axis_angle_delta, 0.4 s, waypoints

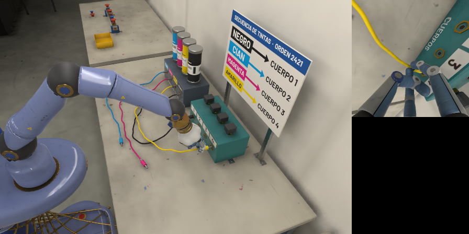R 671 -111 928, 40 0 -91, 91 0 40, 16, tips 0 28 101, 9 4 148, -9 3 148. Camera 376 -669 1673, 25 69 -68, 94 -33 1

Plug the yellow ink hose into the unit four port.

position: 0.7 -0.7 0.0; rotation: 0.08 -0.98 0.21 0.1; gripper: 1.2; index: -1.6 -0.2 -0.8; middle: 1.4 -0.3 -0.7
